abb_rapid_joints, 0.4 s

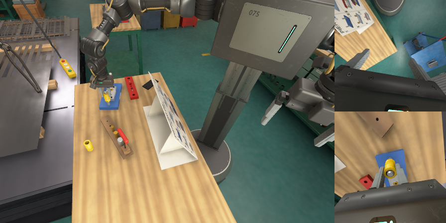R joints 74 74 -109 77 -56 3 -117, 391 -642 957, 0 0 -100, 53 -85 0, 30. L joints 122 17 -102 97 -84 30 168, 510 132 1326, -1 0 -100, 0 100 0, 110. Torso joints 932. Base. Camera 860 -42 1635, -60 -27 -76, -47 88 6
T_ROB_R: MoveAbsJ [74.1,73.8,-108.6,76.7,-56.0,3.0,-117.4], vmax, fine, tool0;
T_ROB_R: g_MoveTo 29.7;
T_ROB_L: MoveAbsJ [122.0,17.1,-102.5,97.1,-83.8,30.2,168.4], vmax, fine, tool0;
T_ROB_L: g_MoveTo 110.0;
Set_torso [931.9];
Set_base [0.0,0.0,0.0];

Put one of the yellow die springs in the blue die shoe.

T_ROB_R: MoveAbsJ [72.4,72.9,-108.9,75.7,-54.1,3.3,-117.4], vmax, fine, tool0;
T_ROB_R: g_MoveTo 23.9;
T_ROB_L: MoveAbsJ [122.0,17.1,-102.5,97.1,-83.8,30.2,168.5], vmax, fine, tool0;
